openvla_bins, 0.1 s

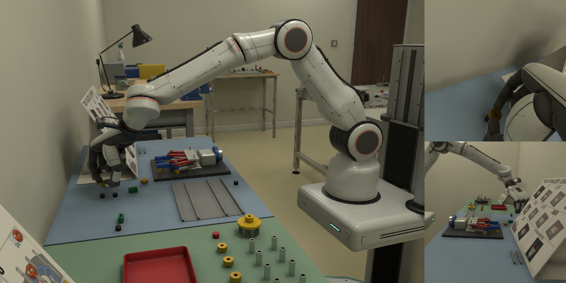R -311 128 1051, -10 98 17, -72 -19 67, 7, tips 25 46 154, 26 86 156, 9 63 90, -14 59 80, -31 60 72. Base. Camera 1264, -2 -96 -28

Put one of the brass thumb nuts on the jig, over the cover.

145 123 139 127 118 125 0 128 128 128 128 128 128 128 128 128 128 128 128 128 128 128 128 128 128
